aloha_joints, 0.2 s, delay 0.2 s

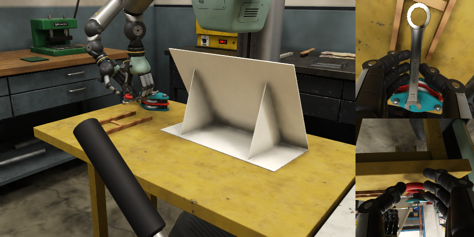R joints 83 60 -117 95 -50 36 -79, 406 -245 900, -30 61 -73, -90 -44 0, 28, tips 0 -23 144, 23 22 146, 0 22 146, -23 22 146. L joints 95 9 -113 104 -67 1 -52, 427 -1 939, -2 1 -100, 55 -84 -2, 13, tips 0 16 145, 23 -15 146, 0 -15 146, -23 -15 147. Torso joints 828. Base. Camera 864 1139 1263, -44 -84 -32, -89 46 0
[1.657, 0.149, -1.974, 1.815, -1.176, 0.010, -0.913, 0.10, 0.000, 0.016, 0.145, 0.023, -0.015, 0.146, 0.000, -0.015, 0.146, -0.023, -0.015, 0.147, 1.446, 1.039, -2.037, 1.661, -0.878, 0.623, -1.386, 0.22, 0.000, -0.023, 0.144, 0.023, 0.022, 0.146, 0.000, 0.022, 0.146, -0.023, 0.022, 0.146, 0.828, 0.000, 0.000, 0.000]

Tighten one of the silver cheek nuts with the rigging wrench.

[1.623, 0.152, -1.947, 1.832, -1.196, -0.022, -0.617, 0.00, 0.000, 0.004, 0.140, 0.023, -0.008, 0.144, 0.000, -0.009, 0.144, -0.023, -0.007, 0.144, 1.439, 1.034, -2.039, 1.654, -0.873, 0.622, -1.389, 0.22, 0.000, -0.024, 0.145, 0.023, 0.022, 0.146, 0.000, 0.023, 0.146, -0.023, 0.022, 0.146, 0.831, 0.000, 0.000, 0.000]
